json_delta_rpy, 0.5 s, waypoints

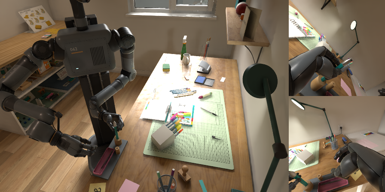R 541 -76 189, -28 65 -71, 91 41 1, 30, tips 16 23 123, 26 70 125, 6 70 124, -13 40 67. L 409 53 127, 99 -10 -1, -10 -99 -1, 7, tips 17 -35 123, 25 -58 124, 6 -58 125, -13 -41 58. Base. Camera 1155 15 863, -78 22 -59, 30 95 -5

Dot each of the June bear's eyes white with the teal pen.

{"right": {"position": {"x": -0.2, "y": 0.1, "z": 0.0}, "thumb": {"thumb_x": 0.0, "thumb_y": 0.1, "thumb_z": 0.0}, "index": {"index_x": 0.1, "index_y": 0.6, "index_z": -0.3}, "ring": {"ring_x": -0.2, "ring_y": 0.0, "ring_z": 0.1}}, "left": {"position": {"x": 25.1, "y": 41.9, "z": 87.5}, "rotation": {"roll": 1.2, "pitch": -5.5, "yaw": 3.2}, "grip": 0.00, "thumb": {"thumb_x": 4.3, "thumb_y": -30.9, "thumb_z": -14.3}, "index": {"index_x": -1.0, "index_y": 15.9, "index_z": -6.7}, "middle": {"middle_x": 0.0, "middle_y": 16.5, "middle_z": -8.3}, "ring": {"ring_x": 0.0, "ring_y": -1.0, "ring_z": -2.0}}}
